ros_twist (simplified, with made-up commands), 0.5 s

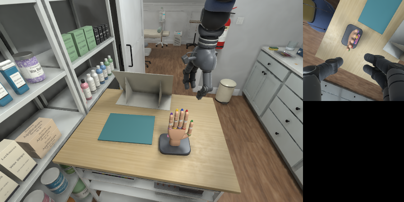R 622 -200 1251, 6 1 -100, 96 26 6, 50, tips 0 -37 177, 15 35 178, -15 36 178. Camera 142 -8 1569, 79 -2 -61, -3 -100 0

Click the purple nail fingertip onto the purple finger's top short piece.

twist: {linear: {x: -0.005, y: 0.009, z: -0.030}, angular: {x: 0.00, y: -0.01, z: 0.78}}
gripper: {position: 0.049}
thumb: {thumb_x: 0.000, thumb_y: 0.000, thumb_z: 0.000}
index: {index_x: 0.000, index_y: 0.000, index_z: 0.000}
middle: {middle_x: 0.000, middle_y: 0.000, middle_z: 0.000}
